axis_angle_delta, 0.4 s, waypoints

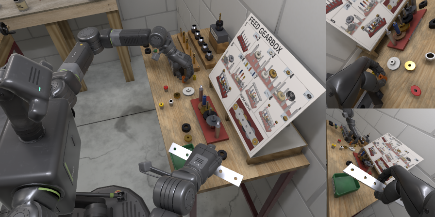R 508 -106 138, 25 28 -93, 62 69 37, 26, tips 15 25 124, 24 66 126, 6 67 125, -10 43 56, -22 42 51. L 543 390 34, 0 0 -100, -91 42 0, 7, tips 16 -36 124, 24 -57 125, 6 -58 125, -10 -43 56, -22 -42 51. Base. Camera 404 -448 782, 2 67 -74, 98 -14 -10

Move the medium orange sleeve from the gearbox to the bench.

right position: 0.0 0.0 0.0; rotation: 1.00 -0.04 -0.02 0.1; gripper: 1.1; thumb: 0.3 2.5 -0.8; index: -0.1 -1.2 -0.3; middle: 0.0 -1.0 -0.3; ring: 0.0 0.0 0.0; little: 0.0 0.0 0.0
left position: 0.0 0.0 -0.1; gripper: 0.0; thumb: 0.0 -0.6 -0.2; index: -0.1 0.3 -0.1; middle: 0.0 0.3 -0.1; ring: 0.0 0.0 0.0; little: 0.1 0.0 0.1
base: 0.0 0.0 0.0
